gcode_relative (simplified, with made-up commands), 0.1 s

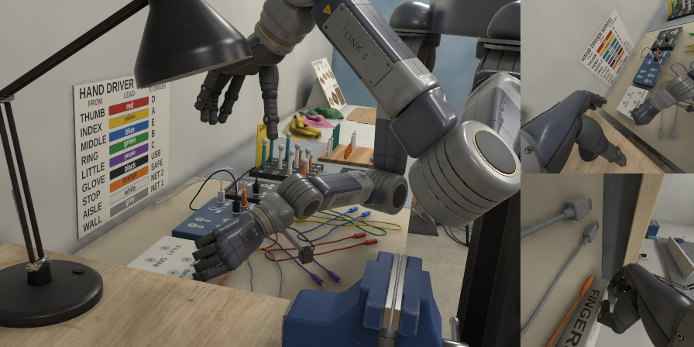R 541 66 44, 78 -28 -56, 34 94 0, 9, tips 17 30 106, 18 64 108, 7 44 74, -10 41 66, -22 39 59. L 480 169 338, 5 1 -100, -59 81 -2, 96, tips 15 12 123, 21 -106 124, 4 -106 125, -13 -107 122, -28 -104 102. Base. Camera 578 980 500, -15 -95 -28, -99 14 6

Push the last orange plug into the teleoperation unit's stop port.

T1 G91 G1 X0.6 Y-0.2 Z-3.7 A0.0 B0.0 C0.0 S5.0
T1 M100 (thumb) 0.4 4.5 -0.5
T1 M100 (index) 0.1 -4.8 0.1
